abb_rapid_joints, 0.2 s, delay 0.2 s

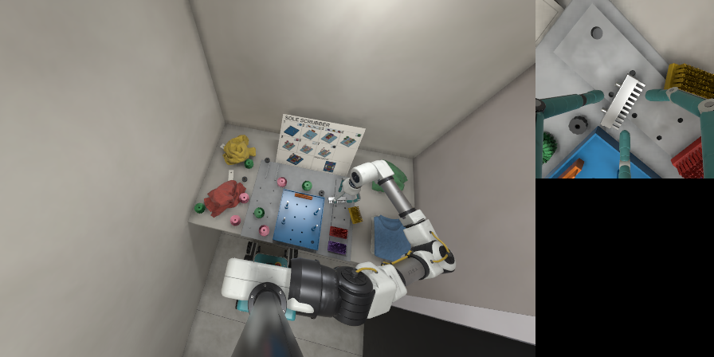R joints 40 61 -48 101 -113 90 21, 459 -316 853, 0 0 -100, -98 -18 0, 64, tips 0 -38 199, 33 19 200, -33 20 199. Torso joints 417. Base. Camera 43 0 1919, 40 7 -92, 16 -99 -1
MoveAbsJ [40.3,60.8,-48.2,101.0,-113.0,90.1,20.9], vmax, fine, tool0;
g_MoveTo 64.1;
Set_thumb [0.0,-38.3,199.2];
Set_index [33.3,18.9,199.8];
Set_middle [-33.5,19.5,199.5];
Set_torso [417.3];
Set_base [0.0,0.0,0.0];

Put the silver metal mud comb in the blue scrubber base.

MoveAbsJ [40.0,61.1,-48.3,102.3,-113.0,90.0,20.9], vmax, fine, tool0;
g_MoveTo 64.4;
Set_thumb [0.0,-38.5,199.3];
Set_index [33.6,19.0,199.8];
Set_middle [-33.8,19.8,199.5];
Set_base [-0.1,0.0,0.0];
